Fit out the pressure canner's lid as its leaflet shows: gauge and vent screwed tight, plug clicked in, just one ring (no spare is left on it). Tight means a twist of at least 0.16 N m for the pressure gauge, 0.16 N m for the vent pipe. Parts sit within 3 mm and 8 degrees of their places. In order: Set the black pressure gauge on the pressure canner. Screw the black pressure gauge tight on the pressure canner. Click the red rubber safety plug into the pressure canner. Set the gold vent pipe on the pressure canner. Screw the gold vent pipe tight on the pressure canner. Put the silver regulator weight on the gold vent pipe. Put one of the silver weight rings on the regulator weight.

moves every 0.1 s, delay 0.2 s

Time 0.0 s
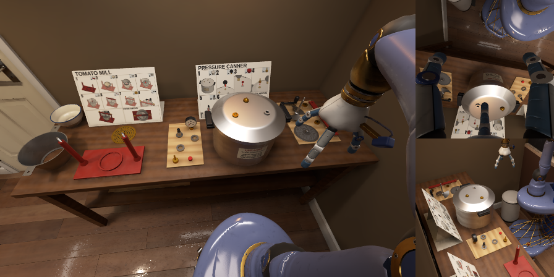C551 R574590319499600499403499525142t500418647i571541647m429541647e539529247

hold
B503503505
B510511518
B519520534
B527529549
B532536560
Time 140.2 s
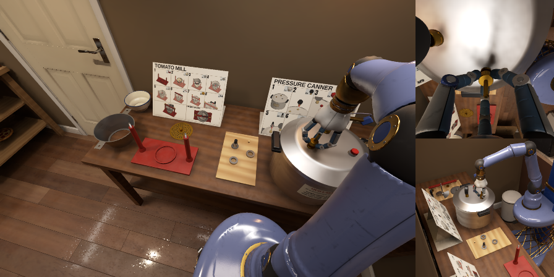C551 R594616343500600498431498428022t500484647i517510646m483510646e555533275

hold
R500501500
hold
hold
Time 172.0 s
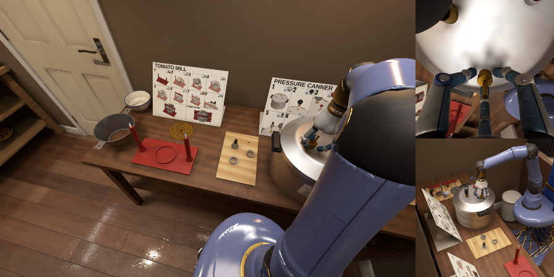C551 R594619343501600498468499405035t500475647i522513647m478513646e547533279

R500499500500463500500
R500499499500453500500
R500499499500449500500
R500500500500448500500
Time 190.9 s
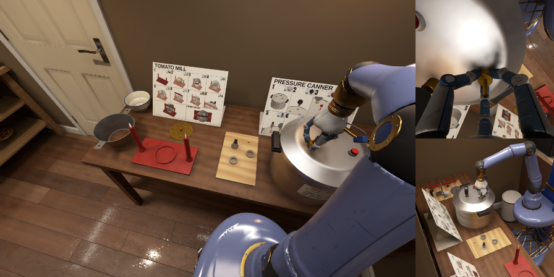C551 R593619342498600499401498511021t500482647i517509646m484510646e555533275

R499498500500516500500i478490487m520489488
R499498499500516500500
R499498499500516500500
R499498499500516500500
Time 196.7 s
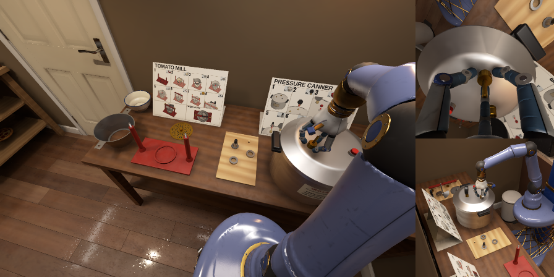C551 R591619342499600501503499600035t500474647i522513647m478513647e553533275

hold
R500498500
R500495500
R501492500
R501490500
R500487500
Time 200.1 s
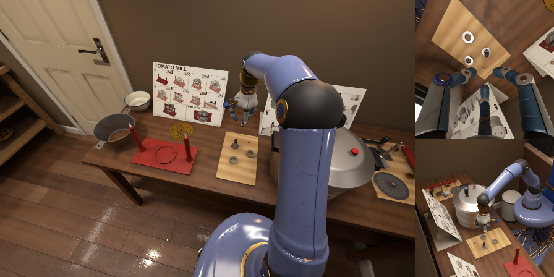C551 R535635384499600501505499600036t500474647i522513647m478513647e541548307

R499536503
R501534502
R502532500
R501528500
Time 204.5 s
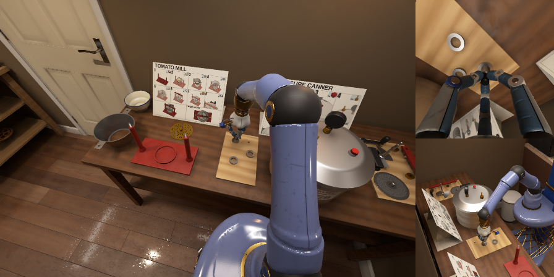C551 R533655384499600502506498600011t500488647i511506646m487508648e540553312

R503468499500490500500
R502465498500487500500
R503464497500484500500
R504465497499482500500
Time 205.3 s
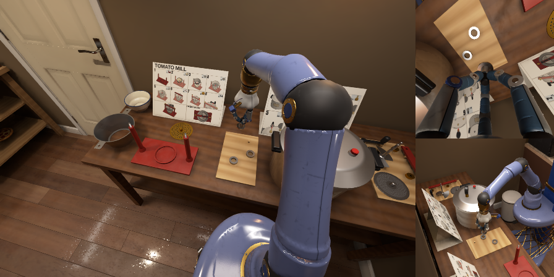C551 R536626381499600501468499595011t500488647i511506646m487508647e544544302

R509468491499481500500
R511469490499481500500i490495494m512489492
R513469490500482500500
R516469490500482500500
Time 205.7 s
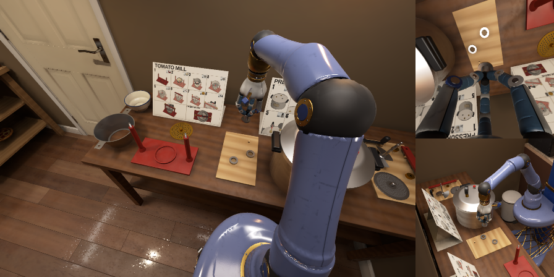C551 R540612377498600501443499582011t500488647i511506646m487508647e546541296

R517471488499481500500
R517473486499481499500
R518476485500482499500
R520478484500482500500
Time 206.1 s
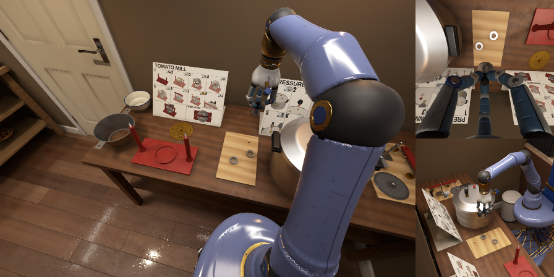C551 R547599372498600500422499562011t500488647i511506646m487508647e549538291

R523480483499481500500
R524482483499481500500
R526485481499481500500
R527488480500482500500t499510495i491496495
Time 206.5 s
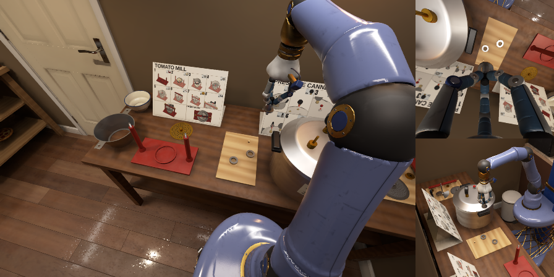C551 R557589365498600500407499538011t500488647i511506646m487508647e551535285

R528491481500482499500
R528493481499481499500
R528495481499481500500
R528496481500481500500
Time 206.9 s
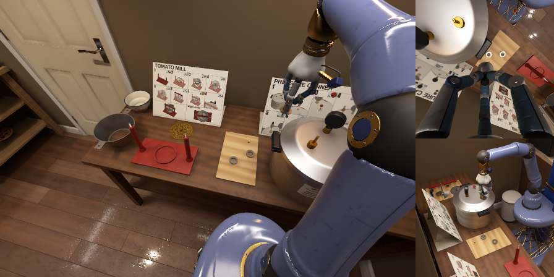C551 R569585356499600499401499510011t500488647i511507646m487508647e553533278

R529499482500481499500
R529503484500482499500
R525507486499482500500
R521508488499481500500
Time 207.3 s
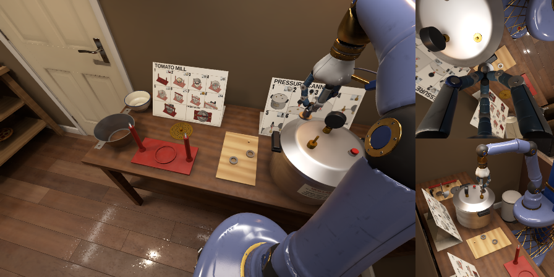C551 R582584349499600499402499482011t500488647i511507646m487508647e554532273

R517511490500481499500t499510495i492495496m513490492
R513513492500482499500
R509513494500485500500
R507512496500488500500
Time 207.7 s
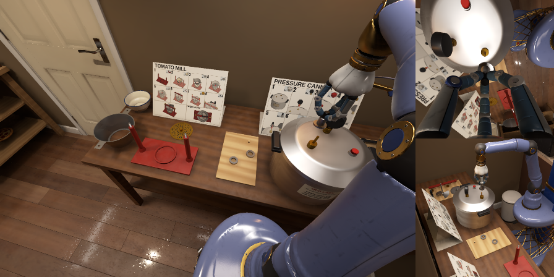C551 R591588344500600498411499455011t500488647i511507646m487508647e555532272

R504510498500493499500
R501508499500496499500
R500505500500498500500
R500503499
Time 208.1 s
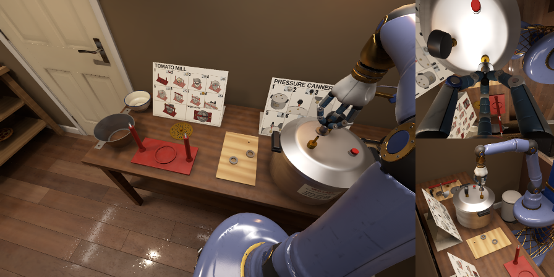C551 R594593343500600498419499442011t500488647i511507646m487508647e555532271

hold
hold
hold
R500501500501500500500
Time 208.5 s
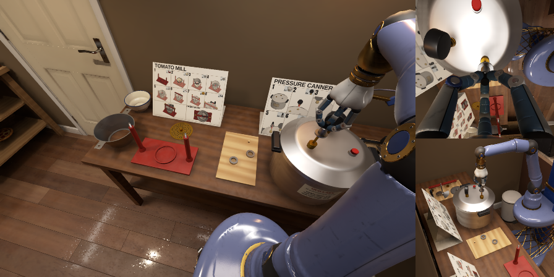C551 R594595342500600498419499441011t500488647i511507646m487508647e555532271

R501502499
R501503499502500501500
R500504499
R500504499502500501500
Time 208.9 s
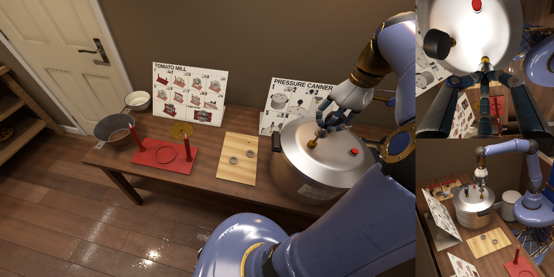C551 R594596342500600500419500441011t500488647i511507646m487508647e555531270

R500504500502500501500
R500504499501500501500
R499503500501500501500t499510495i493495496m514490492
Rt499510495
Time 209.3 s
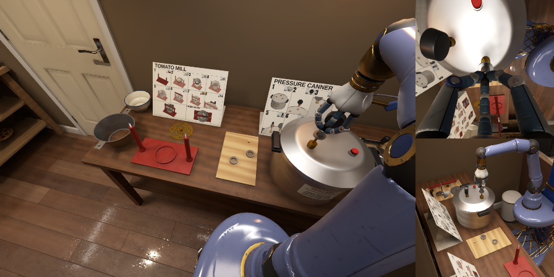C551 R594598342498600502419500441011t500488647i511507646m487508647e554531269

R500500500t499510495
Rt499510495
Rt499510495i492496496
Rt499510495
Rt499510495
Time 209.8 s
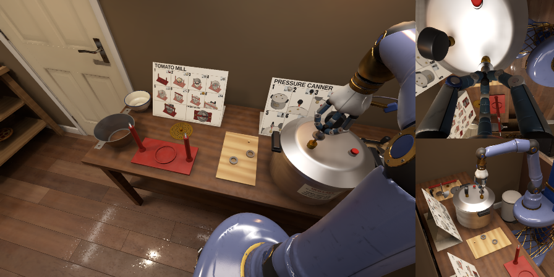C551 R594598342498600503419500441011t500488647i512506646m487508647e554531269

Rt499510495
R500500499t499510495
R501501499t499510495
R500502499t499510495
Rt499510495
R500501500t499510495
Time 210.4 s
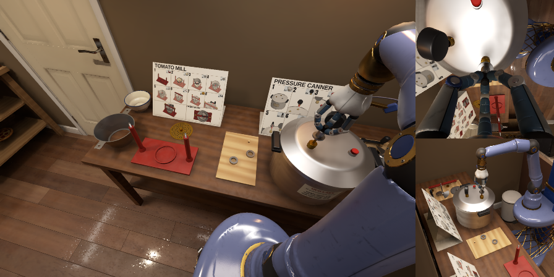C551 R594599342498600503419500441011t500488647i511507646m487508647e554531269

R500501501
hold
R500500500
R500502500
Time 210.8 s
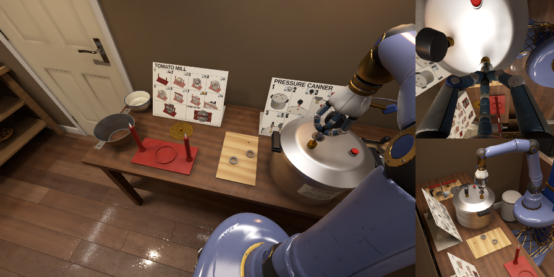C551 R594599342498600503419500441011t500488647i511507646m487508647e554531269

R501503501
R500503500
R500503500
R499502500
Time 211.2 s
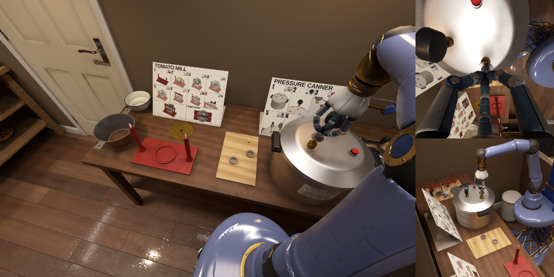C551 R594600342498600503419500441011t500488647i511507646m487508647e554531269

R499503500
R500503500
R501503499
R501503499
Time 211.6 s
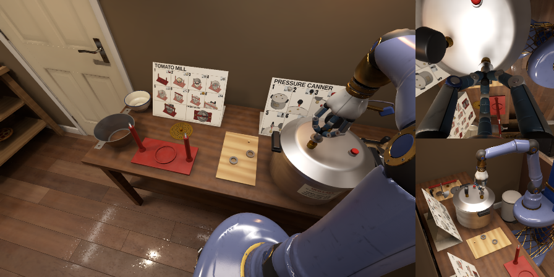C551 R594602342498600503419500441011t500488647i511507646m487508647e555531269

R500503500
R500503501
R500503501
R500502500
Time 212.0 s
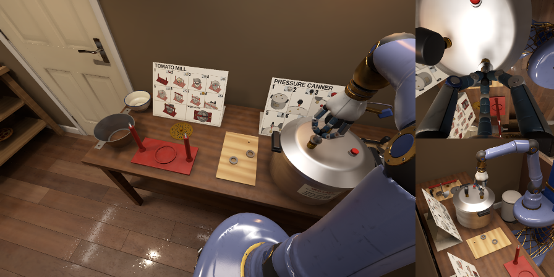C551 R594603342498600503419500441011t500488647i511507646m487508647e555531269

R500502500
R501502500
R501502499
R500502499
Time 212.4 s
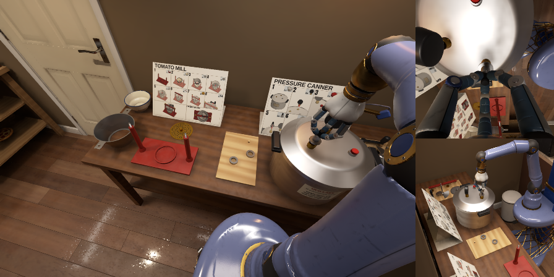C551 R594605342498600503419500441011t500488647i511507646m487508647e555531270

R500503500
R500499500
R500499500
Rt499510495i493496496m514489491
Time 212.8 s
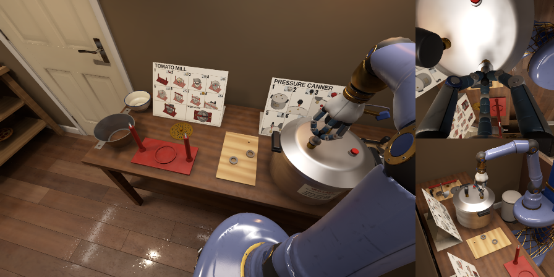C551 R594605342498600503419500441011t500489647i511507646m487508647e555531270

hold
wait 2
Rt499508497i495497498m510491494
R500500500t500503499i498499499m504497498
Rt500499500i501500500m499500500
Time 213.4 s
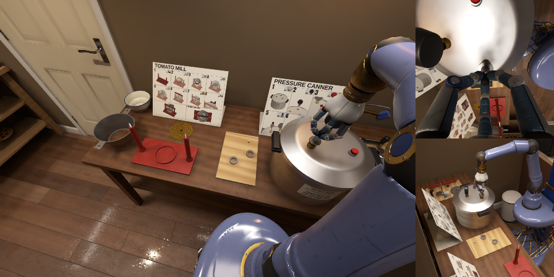C551 R594605342498600503419500441011t500489647i512507646m487508647e555531270

Ri501501500m499501500
Rt500498500i502501500m499501500
Rt500498500i502501500m498501500
Rt500493499i505503500m495502499
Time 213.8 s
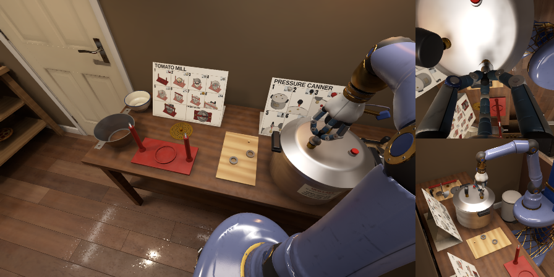C551 R594605342498600503419500441015t500486648i513508646m485509648e555531270

Rt500489499i509506500m492504499
Rt500485499i513508500m488506499
Rt500485500i514508500m488507500
Ri509505500
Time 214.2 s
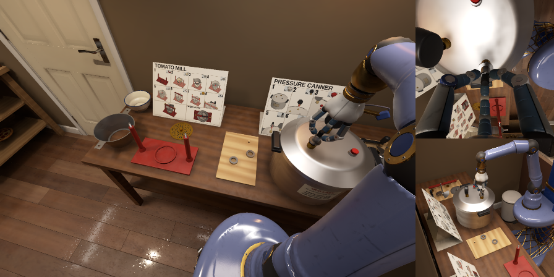C551 R594605342498600503419500441030t500477647i519511646m480512647e555531270

Ri504502500m496502500
Rt500499500
hold
hold
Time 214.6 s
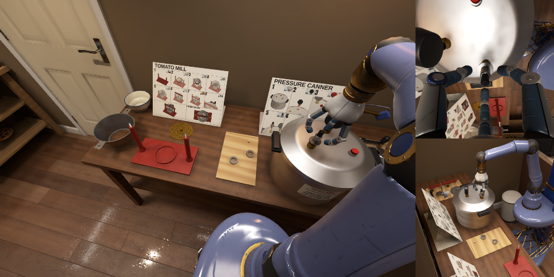C551 R594605342498600503419500441053t500465647i530517646m470517647e555531270

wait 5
R500498500
R499496500
R498493500
R498489500
R497485500
R496482501500502500500
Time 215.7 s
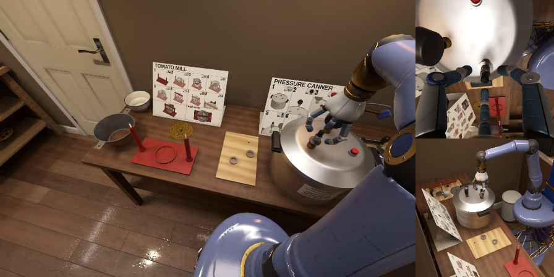C551 R594603342498600503419500441053t500465647i530517646m470517647e554531269

R493479501500505500500
R488478502500508501500
R481480504500511501500
R474483507500515501500
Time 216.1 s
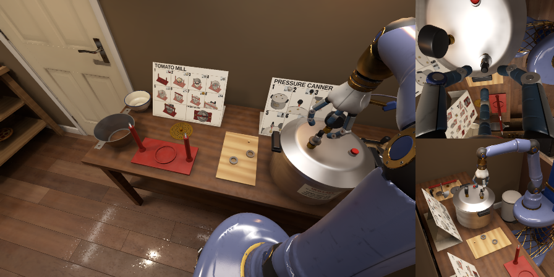C551 R591594343498600503417500445053t500465647i530517646m470517647e553531268

R468490509500517500500
R464496509500517500500
R461502510500517501500
R461508511499517502500
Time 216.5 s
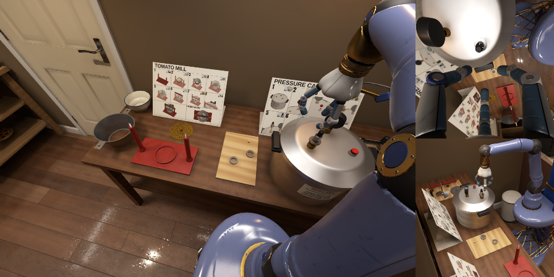C551 R579588345499600504406500465053t500465647i530517646m470517647e549530267

R463512511499517501500
R464515511500518501500
R465518510500518501500
R468521510500518501500
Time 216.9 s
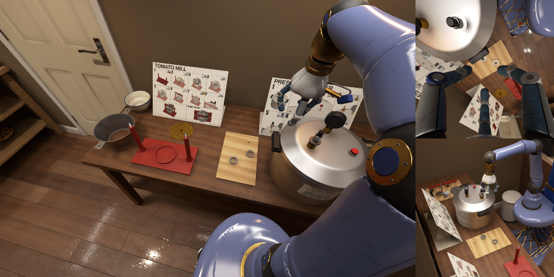C551 R562592350499600503400499491053t500465647i530517646m470517647e547530268

R469525511500517501500
R470527511500517501500
R474529510500517501500
R479530508500517501500
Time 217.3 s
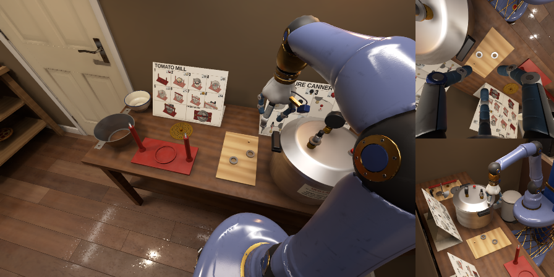C551 R547602354499600503402498518053t500465647i530517646m470517647e547531273

R482532506500518501500
R484535504500518500500
R486537504500517500500
R488538504500517501500
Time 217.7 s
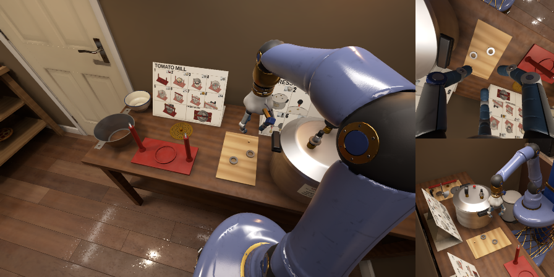C551 R538616358499600503410498543053t500465647i530517646m470517647e546533280

R491537504500517501500
R492536504500517500500
R493537503500518500500
R495538501500517501500
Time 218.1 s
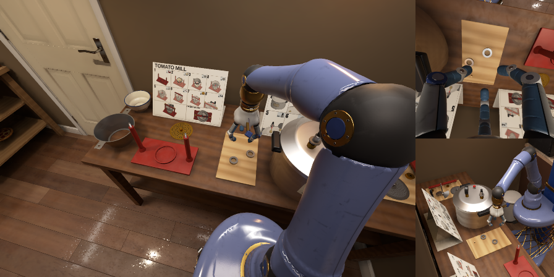C551 R532633359499600502424498565053t500465647i530517646m470517647e546537288

R497540500500517501500
R498541501500517500500
R499540502500518500500
R500537501500517501500
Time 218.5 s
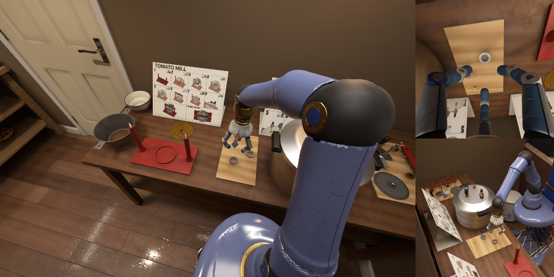C551 R530650360499600501444499583053t500465647i530517646m470517647e544541297

R500532500500515501500
R500526500500513500500
R500521500500509500500
R501519501500505500500
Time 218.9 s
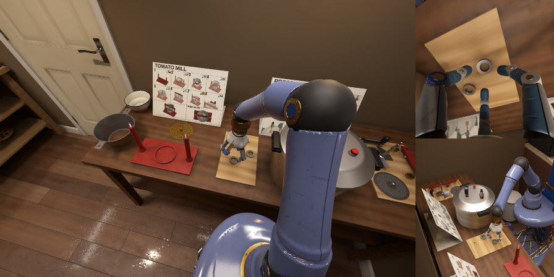C551 R529666361499600501466499594053t500465647i530517646m470517647e542547305

R501515501
R501511500
R501507499
R501504500
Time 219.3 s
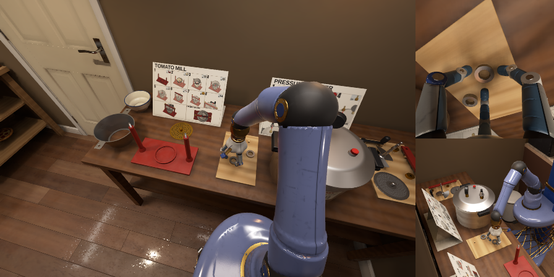C551 R529674361499600500473499596053t500465647i530517646m470517647e542550309

hold
R500500500
hold
hold
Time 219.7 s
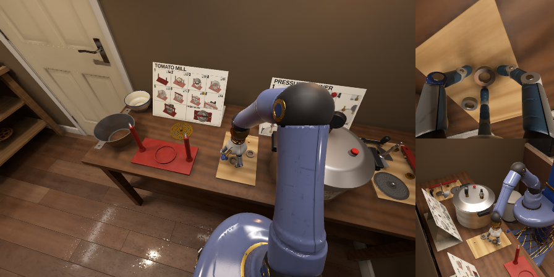C551 R530675361499600501472499596053t500465647i530517646m470517647e542551310

hold
R500500500
R500501500
R500502500
R500502500
R500502500
hold
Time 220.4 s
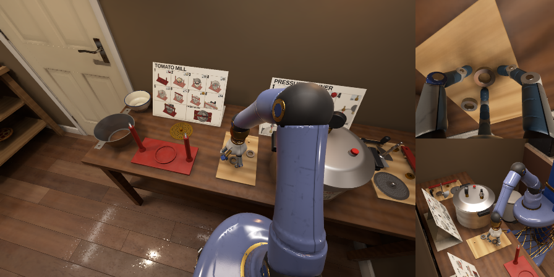C551 R530676361499600501472499596053t500465647i530517646m470517647e542551310

hold
hold
R499501500
R499502500
R500500500
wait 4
